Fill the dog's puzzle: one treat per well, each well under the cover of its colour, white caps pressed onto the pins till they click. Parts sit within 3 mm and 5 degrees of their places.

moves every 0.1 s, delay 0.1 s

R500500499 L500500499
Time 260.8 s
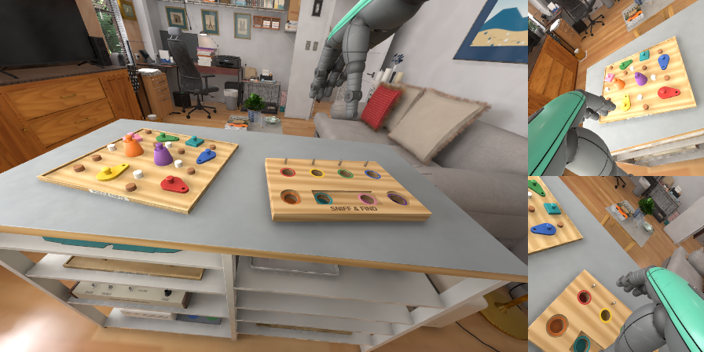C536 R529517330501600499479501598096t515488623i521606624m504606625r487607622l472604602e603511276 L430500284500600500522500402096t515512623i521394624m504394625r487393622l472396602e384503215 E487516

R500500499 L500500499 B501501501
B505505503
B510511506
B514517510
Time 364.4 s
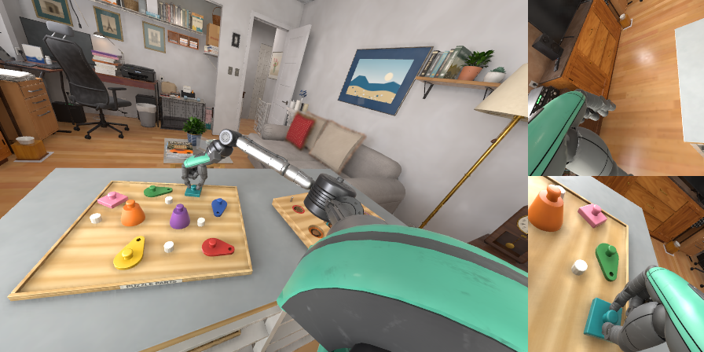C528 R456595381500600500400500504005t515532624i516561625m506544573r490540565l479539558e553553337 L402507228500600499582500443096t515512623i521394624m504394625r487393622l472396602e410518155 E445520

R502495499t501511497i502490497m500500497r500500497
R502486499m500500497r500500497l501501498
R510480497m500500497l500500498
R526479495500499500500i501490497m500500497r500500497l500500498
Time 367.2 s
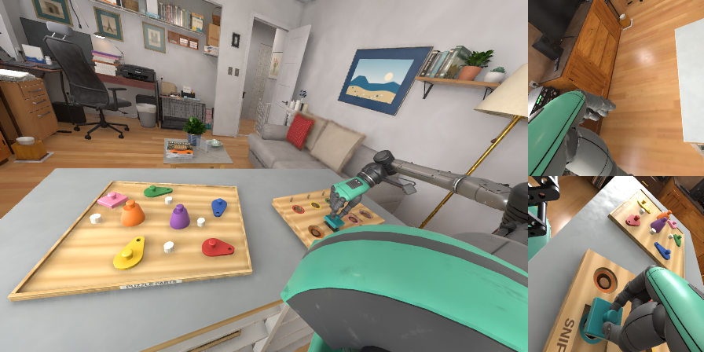C528 R580585362500600500406500467006t515532624i516561625m507545563r490543556l478542551e606520292 L401508228500600499582500443096t515512623i521394624m504394625r487393622l472396602e409518155 E445520

R502501499
hold
hold
R503503500504499502500
R506506501507498504500
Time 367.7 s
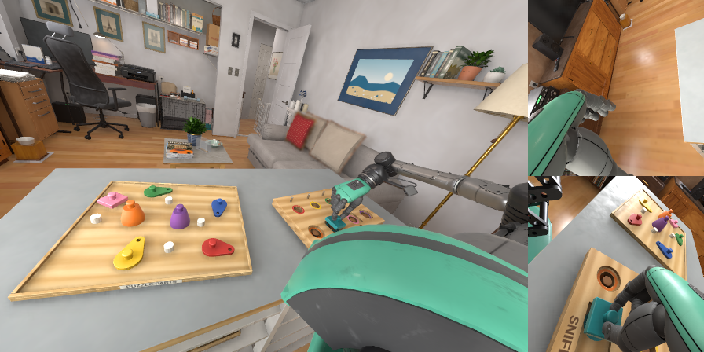C528 R581586362500600500406500467006t515532624i516561625m507545563r490543556l478542551e606520292 L401508228500600499582500443096t515512623i521394624m504394625r487393622l472396602e410518155 E445520

R505507500
R503507500
R500506498
R500504497499500499500
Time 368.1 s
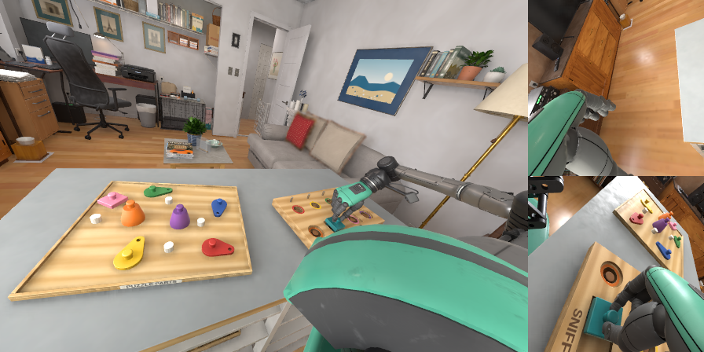C528 R582589363496600506406499465006t515532624i516561625m507545563r490543556l478542551e607522291 L401508228500600499582500443096t515512623i521394624m504394625r487393622l472396602e409518155 E445520

R499503498497500498500
R497504500495500497500
R498504501496500498500
R499504501498500499500
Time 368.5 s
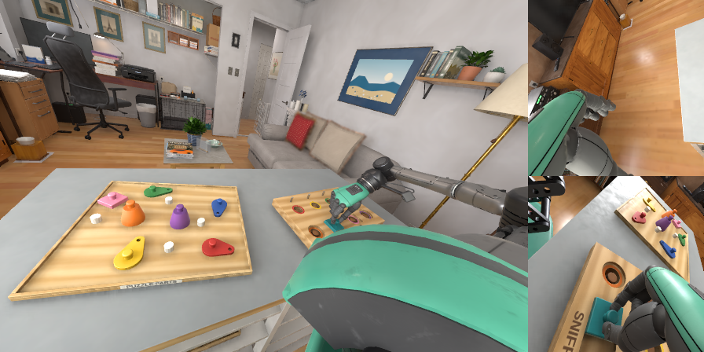C528 R581590362499600501406500465006t515532624i516561625m507545563r490543556l478542551e607522292 L401508228500600499582500443096t515512623i521394624m504394625r487393622l472396602e409518155 E445520

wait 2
R501501499
hold
Rt501508498i501493498
Rt500503499i500497499
Rt500499500i500501500
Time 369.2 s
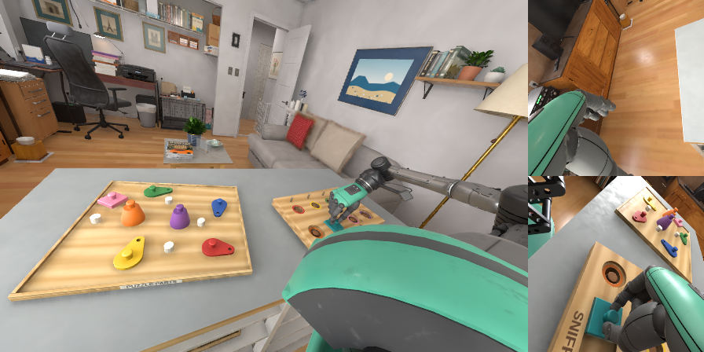C528 R581590362500600500406500465006t515532624i515562625m507545563r490543556l478542551e606522293 L401508228500600499582500443096t515512623i521394624m504394625r487393622l472396602e410518155 E445520

Rt500499500i500501500
Rt500498500i500502500
Rt500498500i500502500
Rt500497500i500502500
Ri500502500m500500502r500498502l500499502
R501499499m500497504r500499504l500499503
R501491499m500499507r500498507l501498506
R497484499m500500504r500499506l501499504
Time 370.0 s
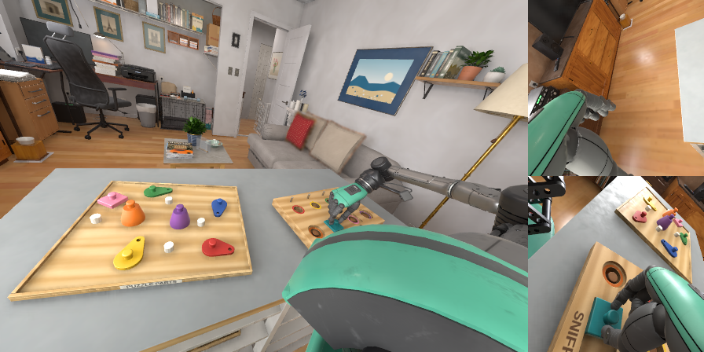C528 R581590362500600500406500465012t515528624i515566625m507544565r490542558l478541552e606522293 L401508228500600499582500443096t515512623i521394624m504394625r487393622l472396602e409518155 E445520

R481484499m500500503r500500504
R463488498m500500502r500500502l500500502
R451493497500501500500r500500502
R447495497500502500500m500500502l500500502e494494510
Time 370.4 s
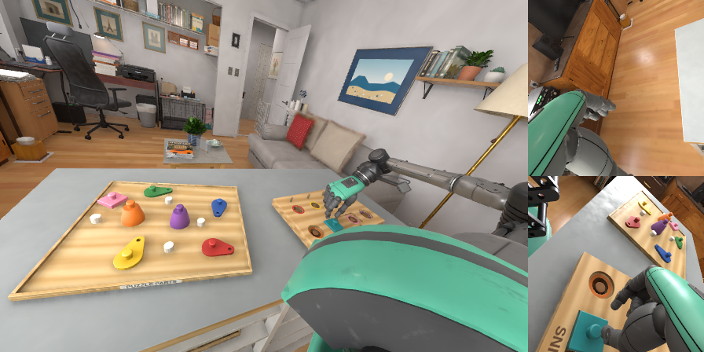C528 R573584362500600500406500465012t515528624i516566625m507543570r490541563l478540557e606520293 L401508228500600499582500443096t515512623i521394624m504394625r487393622l472396602e409518155 E445520

R445497497500503501500m500500502r500500502e493495514
R445498496m500500502
R445498496500502501500m500500502l501500501
R445499497500503501500m499501502
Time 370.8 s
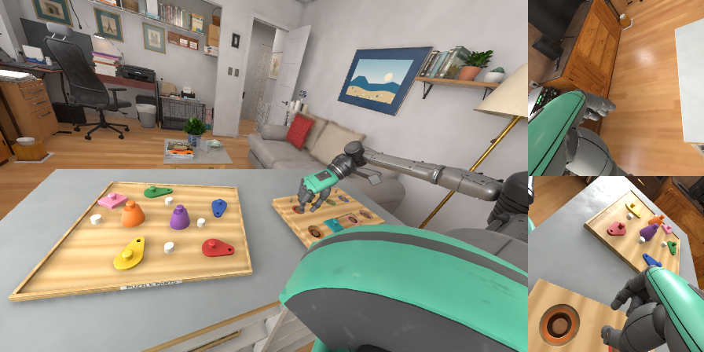C528 R553583361500600500405500468012t515528624i516566625m507543572r490541565l478540559e604518296 L401508228500600499582500443096t515512623i521394624m504394625r487393622l472396602e410518155 E445520

R444499497501503501500l501499501
R445499497501502501500r500499500
R445499497500502501500
R445499497500503501500
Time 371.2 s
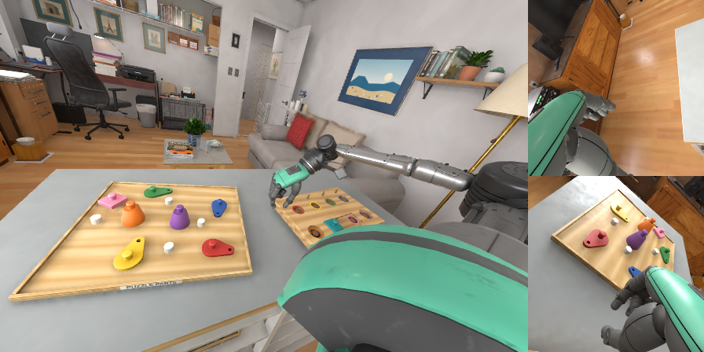C528 R527582360500600500404500471012t515528624i516566625m506544574r490541566l479539560e600519303 L401508228500600499582500443096t515512623i521394624m504394625r487393622l472396602e409518155 E445520

R445500497
R445500497501502501500
R445500497501503501500
R445500497
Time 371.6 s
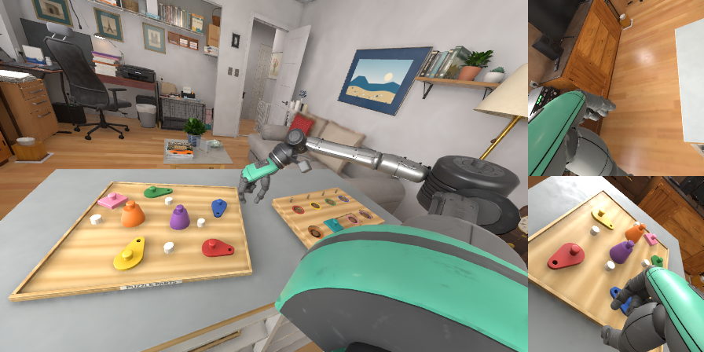C528 R503582359500600500403500474012t515528624i516566625m506544574r490540566l479539560e593524315 L401508228500600499582500443096t515512623i521394624m504394625r487393622l472396602e409518155 E445520

R446500497500502501500
R446501497500503500500
R446501497501503500500
R445502497501503501500
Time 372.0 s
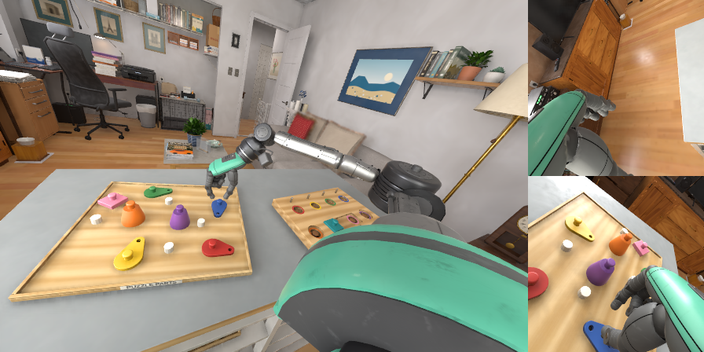C528 R480582357500600499403500477012t515528624i516566625m506544574r490540566l479539560e580536328 L401508228500600499582500443096t515512623i521394624m504394625r487393622l472396602e409518155 E445520

R445501497
R445502496500502500500
R445502496500503500500
R445503497501503500500
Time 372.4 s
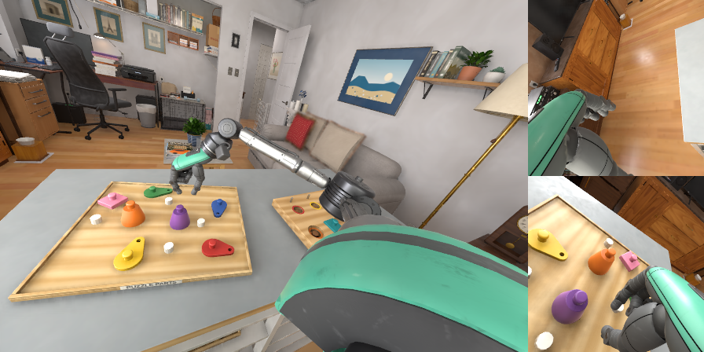C528 R456583356500600499402500480012t515528624i516566625m506544574r490540566l479539560e559551336 L401508228500600499582500443096t515512623i521394624m504394625r487393622l472396602e409518155 E445520

R445503497501502500500
R445503496501502500500
R446504496501502500500
R447505497501502501500
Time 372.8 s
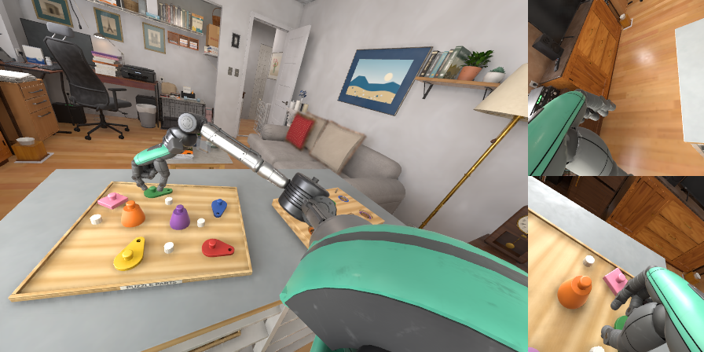C528 R433584355500600499401500484012t515528624i516566625m506544574r490540566l479539560e535557337 L401508228500600499582500443096t515512623i521394624m504394625r487393622l472396602e409518155 E445520

R451507497502502501500e445494488
R458508497502502500500
R471507498
R483508498
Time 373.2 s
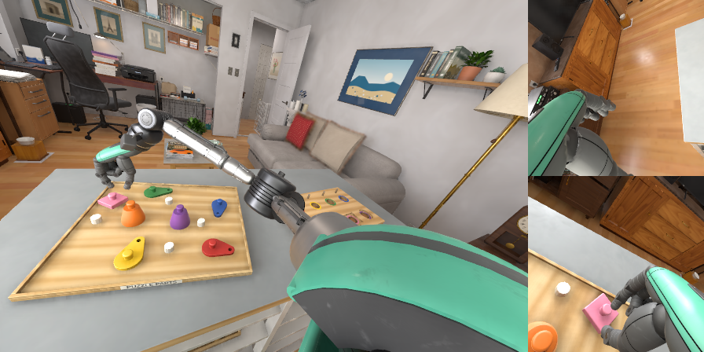C528 R412586354500600499401500487012t515528624i516566625m506544574r490540566l479539560e515555333 L401508228500600499582500443096t515512623i521394624m504394625r487393622l472396602e410518155 E445520

R494506500
hold
R502500500
hold
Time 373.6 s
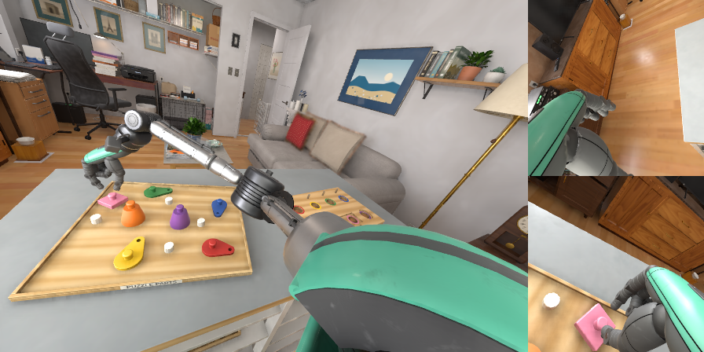C528 R407588354500600500401500487012t515528624i516566625m506544574r490540566l479539560e510555331 L401508228500600499582500443096t515512623i521394624m504394625r487393622l472396602e410518155 E445520

R502502499
R503510500
R503517500
R503518500
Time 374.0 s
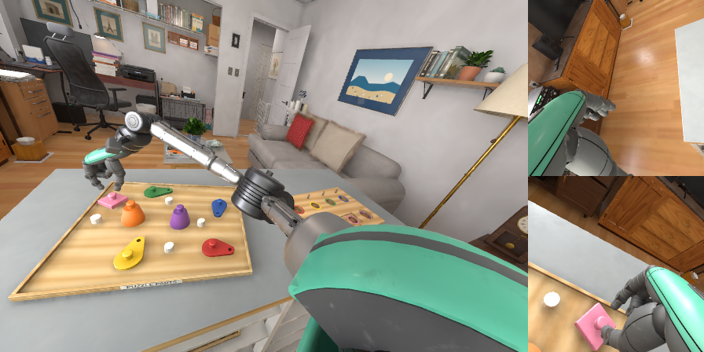C528 R407588354500600500401500487012t515528624i516566625m506544574r490540566l479539560e510555331 L401508228500600499582500443096t515512623i521394624m504394625r487393622l472396602e410518155 E445520

R502514500
R502508499
hold
hold
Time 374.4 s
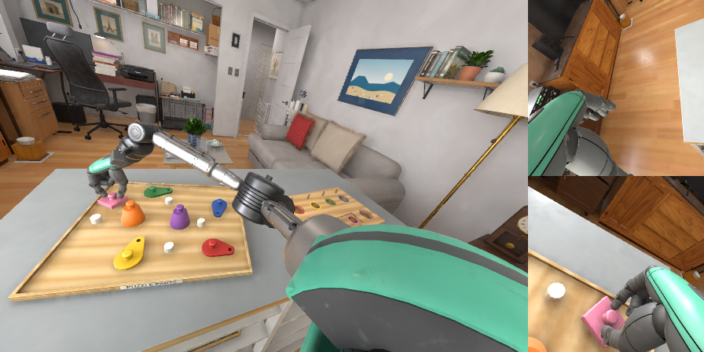C528 R407595354500600500401500487012t515528624i516566625m506544574r490540566l479539560e511558331 L401508228500600499582499443096t515512623i521394624m504394625r487393622l472396602e410518155 E445520

hold
Rt500504500i500496500
hold
Rt500504500i500495500
Rt500504500i500495500
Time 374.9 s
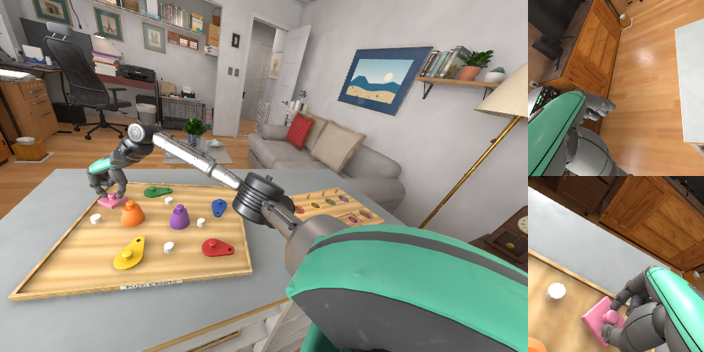C528 R407595354500600500401500487010t515529624i516564625m506544574r490540566l479539560e511558331 L401508228500600499582500443096t515512623i521394624m504394625r487393622l472396602e410518155 E445520

Rt500501500i500499500
Rt501505498i501495498m500500499r500500499l500500499
Rt501509497i501491496m500500497r500500497l500500497
Ri501491497l501500497
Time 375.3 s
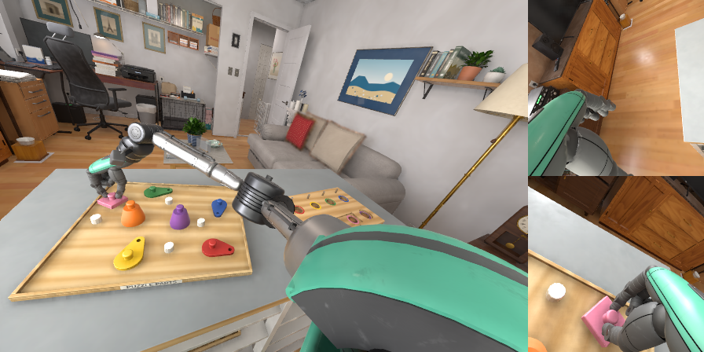C528 R407595354500600500401500487007t515531624i516562626m506544574r490540566l479539560e511558331 L401508228500600499582500443096t515512623i521394624m504394625r487393622l472396602e410518155 E445520

R502495499t501509498m500500497r500500497
R502486499m500500497r500500497l501501497
R510479501500501501500m500500497
R525476505500502501500m500500497r500500497l500500498
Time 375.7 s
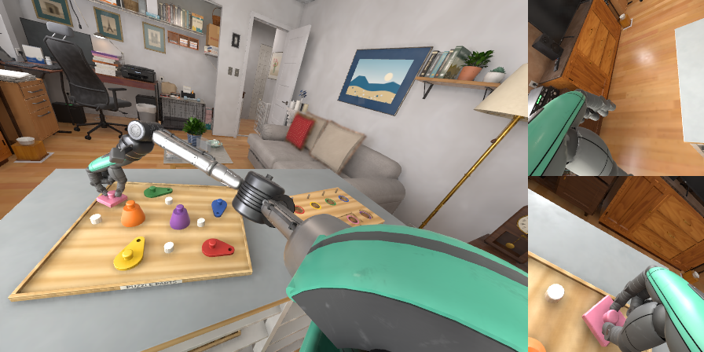C528 R408593354500600500401500487005t515532624i516561625m506544571r490540562l479539556e511557331 L401508228500600499582499443096t515512623i521394624m504394625r487393622l472396602e410518155 E445520

R540479510499503500500m500500497r500500497l500500498
R550484513499505500500
R556489513500506500500m500500497r500501497l500501498e545498511
R558492512500506500500e549496508
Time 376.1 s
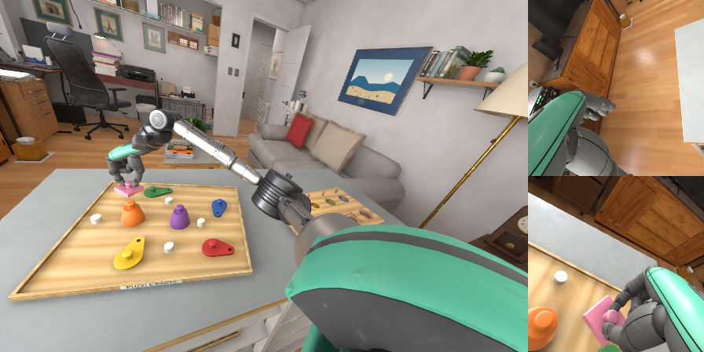C528 R421584358499600500400499492005t515532624i516561625m506544567r490540559l479540553e524556336 L401508228500600499582499443096t515512623i521394624m504394625r487393622l472396602e410518155 E445520

R558494511499506499500m500500497l500501499
R558495511499507499500
R559495510499507500500m500501498r500501499l500501499
R559496510500507500500
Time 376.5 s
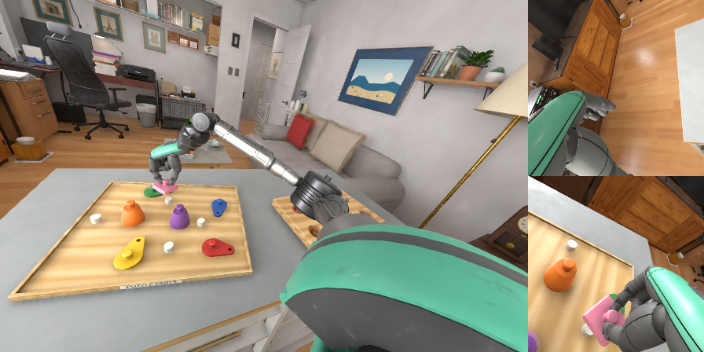C528 R442581363500600500400500500006t515532624i516561625m506544564r490540557l479541552e548553338 L401508228500600499582499443096t515512623i521394624m504394625r487393622l472396602e410518155 E445520

R559497510500506500500
R559497509499506499500r499502499
R560497508499507499500
R560498508500507500500
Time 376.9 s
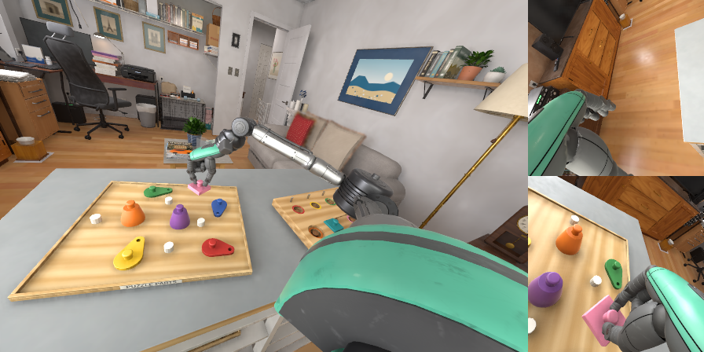C528 R469580368500600500401499511006t515532624i516561625m506545563r490542556l478541551e571543332 L401508228500600499582499443096t515512623i521394624m504394625r487393622l472396602e409518155 E445520

R560499508500506500500
R559499507500506500500e528472474
R558499506499506500500
R559499506499507500500
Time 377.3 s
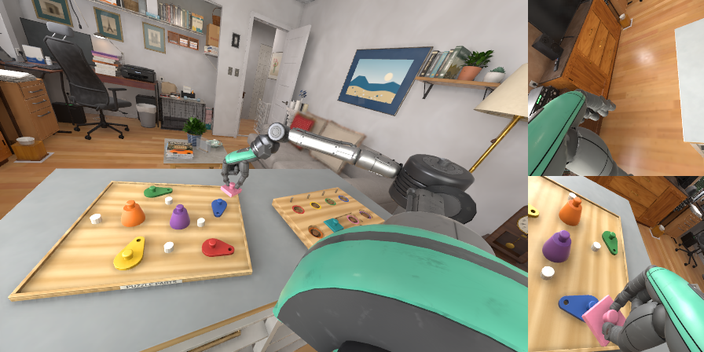C528 R493579371500600501402499520006t515532624i516561625m506545563r490543556l478542551e589526320 L401508228500600499582499443096t515512623i521394624m504394625r487393622l472396602e409518155 E445520

R559500506500507499500
R559500505500506499500
R559501505500506500500
R559501505499507500500
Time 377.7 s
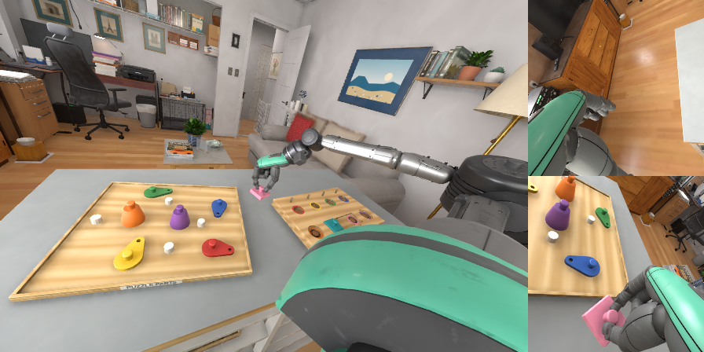C528 R517579374499600500405499530006t515532624i516561625m506545563r490543556l478542551e599519306 L401508228500600499582499443096t515512623i521394624m504394625r487393622l472396602e409518155 E445520

R559501504499507499500t500509497
R559501504500506499500
R559502503500506500500
R559503503500507500500
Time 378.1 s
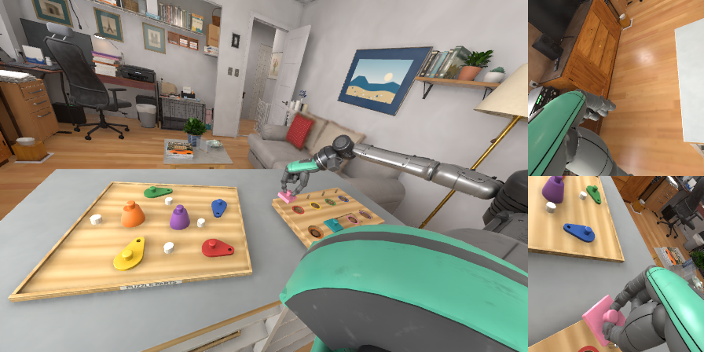C528 R538579376499600500408499538006t515532624i516561625m506545563r490543556l478542551e605519294 L401508228500600499582499443096t515512623i521394624m504394625r487393622l472396602e409518155 E445520

R559503503500507499500
R558503502500506499500
R559503501499506499500
R559504501499507500500
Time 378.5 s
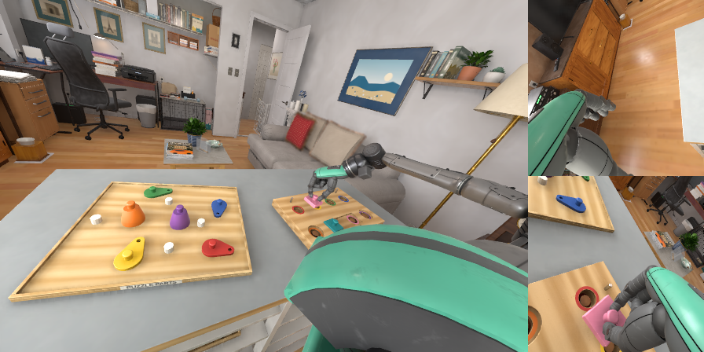C528 R566580378499600500412499548006t515532624i516561625m506545563r490543556l478542551e608521287 L401508228500600499582499443096t515512623i521394624m504394625r487393622l472396602e409518155 E445520

R558505501500507500500e501504499
R558507499500507499500e500504501
R555508498500506499500e500505503
R548509498500505500500
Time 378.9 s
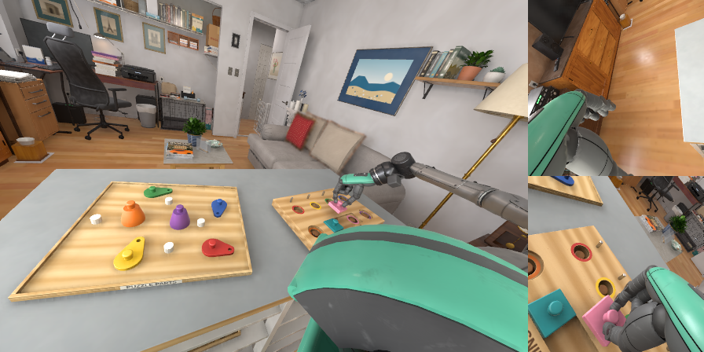C528 R590582378499600500417500556006t515532624i516561625m506545563r490543556l478542551e610524284 L401508228500600499582500443096t515512623i521394624m504394625r487393622l472396602e409518155 E445520

R537510498500503500500
R524511498
R512508499500501499500
R505504499
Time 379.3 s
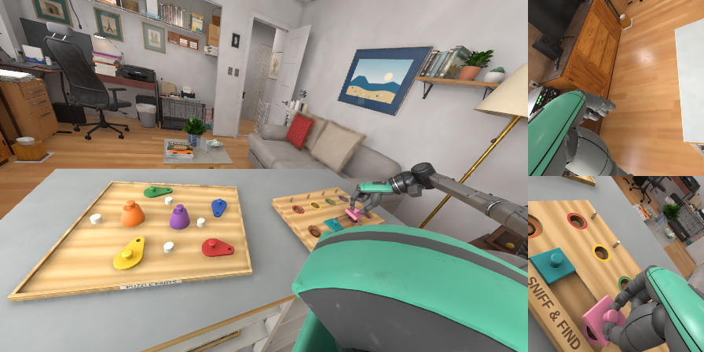C528 R606586378499600500420499560006t515532624i516561625m506545563r490543556l478542551e610528284 L401508228500600499582500443096t515512623i521394624m504394625r487393622l472396602e409518155 E445520

hold
hold
hold
hold
hold
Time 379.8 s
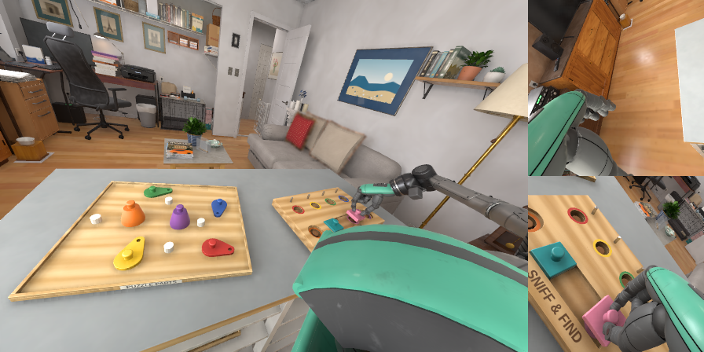C528 R607587378500600500421500561006t515532624i516561625m506545563r490543556l478542551e611528284 L401508228500600499582500443096t515512623i521394624m504394625r487393622l472396602e409518155 E445520

R500501500
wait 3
R499502498
R498504497501499500500
R499506498
R501507499
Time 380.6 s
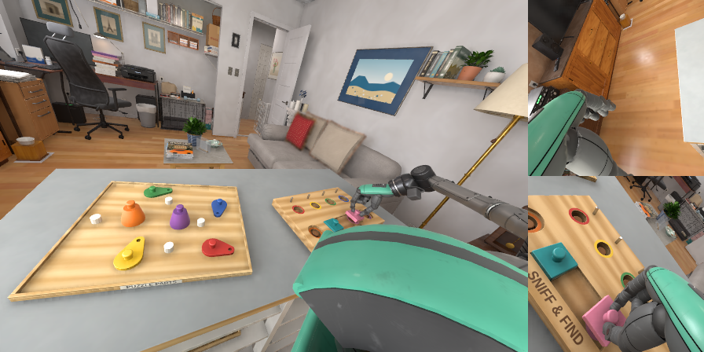C528 R606587377500600500420500560006t515532624i516561625m506545563r490543556l478542551e611528284 L401508228500600499582500443096t515512623i521394624m504394625r487393622l472396602e409518155 E445520

R502506499
R504503499499500500500
R504503499
R503504501
